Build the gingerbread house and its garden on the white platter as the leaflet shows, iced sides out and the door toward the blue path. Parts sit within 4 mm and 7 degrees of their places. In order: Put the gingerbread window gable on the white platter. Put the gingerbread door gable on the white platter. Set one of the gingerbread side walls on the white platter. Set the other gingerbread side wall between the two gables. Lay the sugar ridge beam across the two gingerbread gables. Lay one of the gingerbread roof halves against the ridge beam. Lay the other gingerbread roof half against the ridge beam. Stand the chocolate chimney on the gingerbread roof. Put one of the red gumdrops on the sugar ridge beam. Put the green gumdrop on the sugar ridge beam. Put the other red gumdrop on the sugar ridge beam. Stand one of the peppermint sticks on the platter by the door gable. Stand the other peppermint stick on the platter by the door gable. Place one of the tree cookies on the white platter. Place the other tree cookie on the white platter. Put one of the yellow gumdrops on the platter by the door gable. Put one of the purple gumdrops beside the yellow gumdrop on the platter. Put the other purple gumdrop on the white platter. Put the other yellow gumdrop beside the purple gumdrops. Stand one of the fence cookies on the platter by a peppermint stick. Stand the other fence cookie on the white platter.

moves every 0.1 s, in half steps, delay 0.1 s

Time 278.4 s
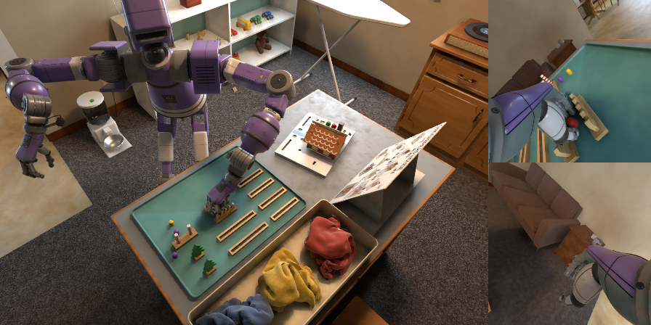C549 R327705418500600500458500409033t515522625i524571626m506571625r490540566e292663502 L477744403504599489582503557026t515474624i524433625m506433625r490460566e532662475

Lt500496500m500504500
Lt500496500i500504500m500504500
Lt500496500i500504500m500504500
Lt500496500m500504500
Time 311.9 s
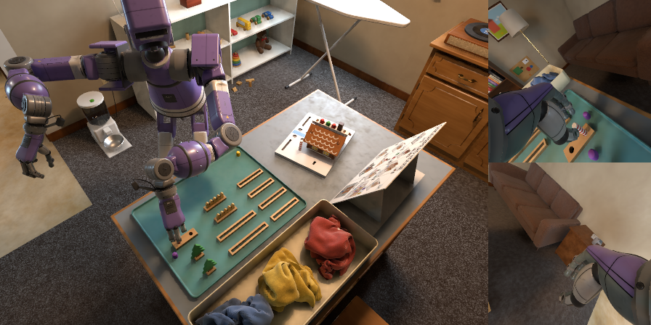C549 R327705418500600500458500409033t515522625i524571626m506571625r490540566e292662502 L442727369501600497462503592027t515474624i524432625m507433625r490459566e483698447

L504518501500500498500
L502518500
L500516500
L500510502
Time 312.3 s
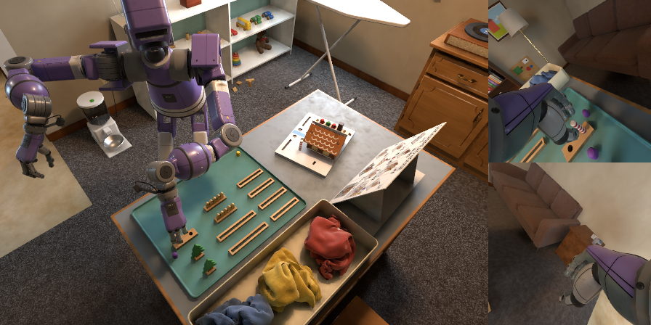C549 R327705418500600500458500409033t515522625i524571626m506571625r490540566e292662502 L443730369501600498462503592027t515474624i524432625m507433625r490459566e483699448

L502506502
hold
hold
hold
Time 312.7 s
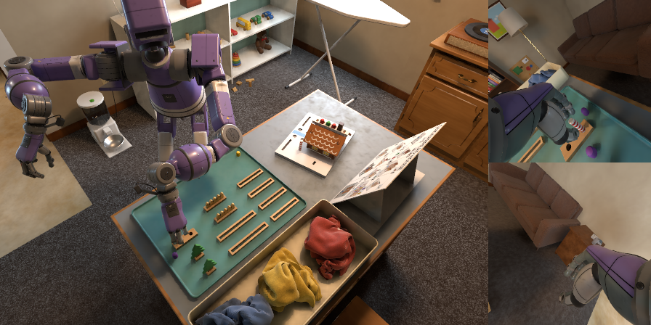C549 R327705418500600500458500409033t515522625i524571626m506571625r490540566e292662502 L443732369501600498462503592027t515474624i524432625m507433625r490459566e483700448

Lt500496500i500504500m500504500
hold
Lt500496500i500504500m500504500
Lt500496500i500505500m500504500
Lm500504500
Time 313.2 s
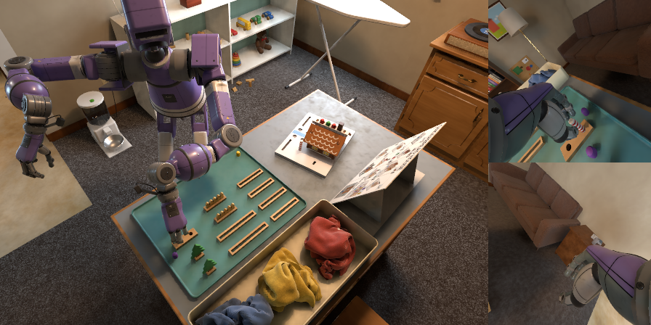C549 R327705418500600500458500409033t515522625i524571626m506571625r490540566e292662502 L443732369501600498462503592019t515470624i524437625m507437625r490459566e483700448

Lt500497500i500505500m500504500
Lt500497500i500505500m500504500
Lt500496500i500505500m500504500
Lt500496500i500505500m500504500
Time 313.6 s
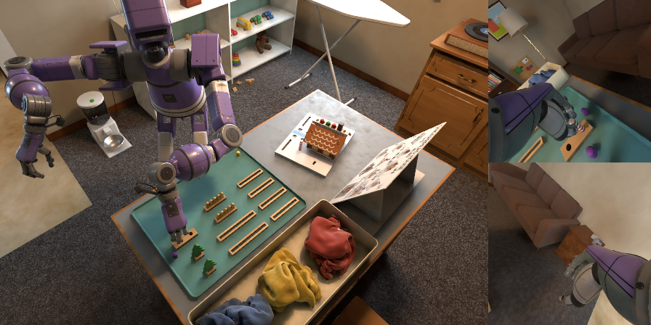C549 R327705418500600500458500409033t515522625i524571626m506571625r490540566e292662502 L443732369502600498462503592009t515466624i524443625m507442625r490459566e483700448

Lt500501500i500502500m500505500
Li500500499m500505500
Lm500505500
Lt501493498i499503499m499500499
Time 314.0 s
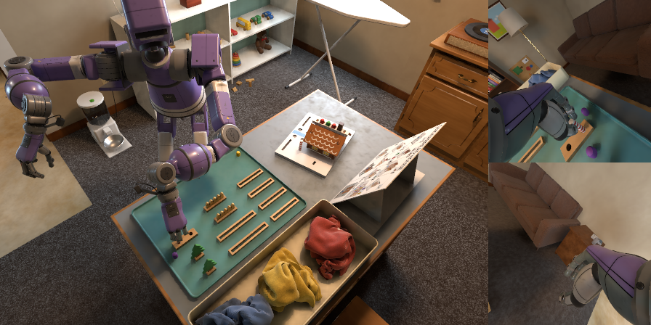C549 R327705418500600500458500409033t515522625i524571626m506571625r490540566e292662502 L443732369501600498462503592007t515467624i524444625m507447625r490459566e483700448

Lt501488497i499506499m499500499r500500497
Lt500492498i499504499m499498499
Lt500493498i499505498m500501499r500500497
Lt501493498i498506498m500502499r500500497e485520506
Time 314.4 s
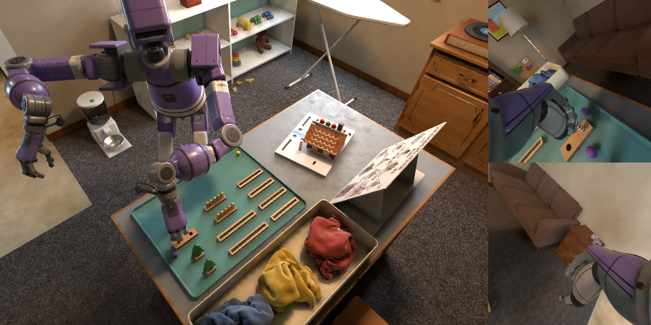C549 R327705418500600500458500409033t515522625i524571626m506571625r490540566e292662502 L443732369501600498462503592004t515464624i524444626m506446625r490459563e483700448

Lm500503499e472532512
L498502500r500500497e467534513
Lt502491498i499507498r500499497e474526510
Lt502493498i499506498
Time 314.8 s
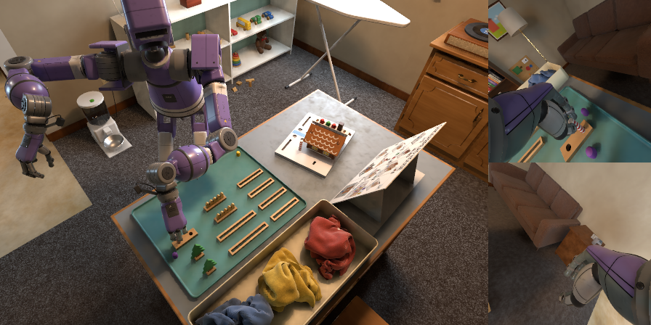C549 R327705418500600500458500409033t515522625i524571626m506571625r490540566e292662502 L443732369501600498462503593003t514464624i524445626m506447624r490459560e479705450

Lt502492498i499506498r500499498
Li498506498r500499498
Lt502493498m500501499
hold
L500498500
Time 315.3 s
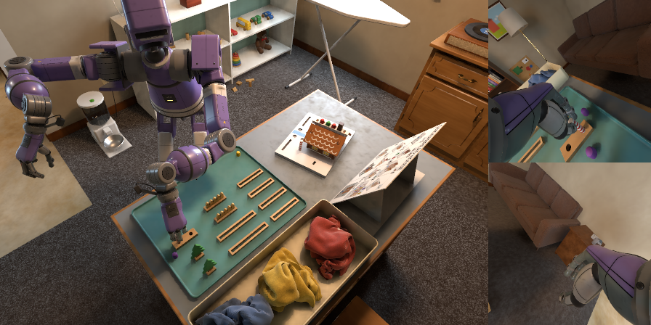C549 R327705418500600500458500409033t515522625i524571626m506571625r490540566e292662502 L443732369501600497462503592003t514464624i524445626m506447624r490458556e477707451

L500490500
L500476502
L500458502
L507446507
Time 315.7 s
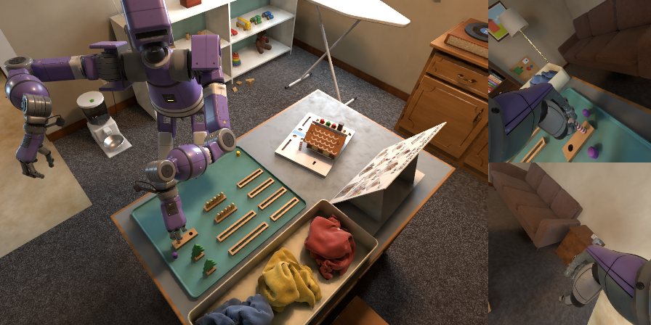C549 R327705418500600500458500409033t515522625i524571626m506571625r490540566e292662502 L443728370501600498462503592003t514464624i524445626m506447624r490458556e477706450

L525442518
L550450530
L571468538t503492498i498508497
L584484544t503491498r500499500
